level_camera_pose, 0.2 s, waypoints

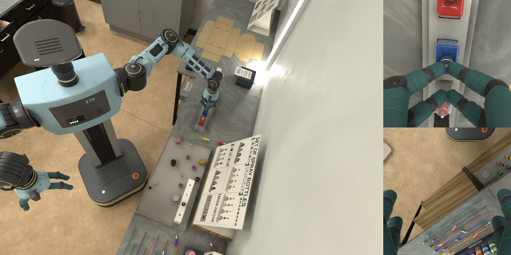R -370 799 189, 0 100 0, 85 0 52, 112, tips 19 -66 131, 19 66 131, -19 66 131, -19 -66 131. L 238 1103 811, 0 100 0, -97 0 26, 0, tips 19 7 130, 19 -9 130, -19 -6 128, -19 6 128. Base. Camera 1198, 11 86 50, 99 -13 0
R407700297500600500585500552112t500500500i500500500m500500500r500500500 L560776453500600500403500526000t500500500i500500500m500500500r500500500 B500500500

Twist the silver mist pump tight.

R408700297 Lt500504501i500499500m500495502r500505502
